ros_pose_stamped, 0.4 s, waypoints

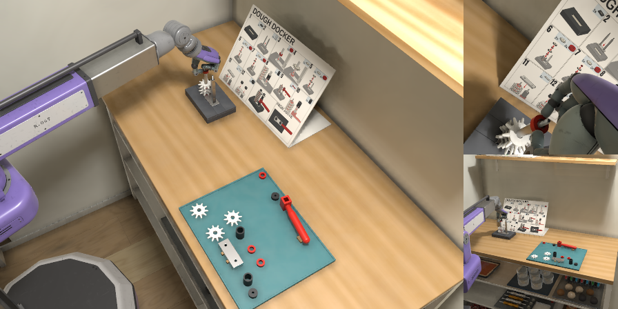R 823 -30 128, -6 3 -100, 96 -26 -7, 4, tips 18 30 105, 18 65 105, 7 33 76, -8 29 69, -17 31 61. Base. Camera 29 -940 1172, 45 44 -78, 70 -71 0
pose: {position: {x: 0.8226, y: -0.0302, z: 0.1279}, orientation: {x: -0.794, y: -0.607, z: 0.015, w: 0.032}}
gripper: {position: 0.0043}
thumb: {thumb_x: 0.0176, thumb_y: 0.0296, thumb_z: 0.1045}
index: {index_x: 0.0181, index_y: 0.0650, index_z: 0.1049}
middle: {middle_x: 0.0067, middle_y: 0.0327, middle_z: 0.0755}
ring: {ring_x: -0.0079, ring_y: 0.0290, ring_z: 0.0691}
little: {little_x: -0.0171, little_y: 0.0314, little_z: 0.0609}
base: {forward: 0.0000, left: 0.0000, turn_left: 0.000}

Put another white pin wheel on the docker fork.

gripper: {position: 0.0157}
thumb: {thumb_x: 0.0171, thumb_y: 0.0225, thumb_z: 0.1050}
index: {index_x: 0.0170, index_y: 0.0732, index_z: 0.1050}
middle: {middle_x: 0.0067, middle_y: 0.0352, middle_z: 0.0842}
ring: {ring_x: -0.0089, ring_y: 0.0311, ring_z: 0.0748}
little: {little_x: -0.0171, little_y: 0.0314, little_z: 0.0652}
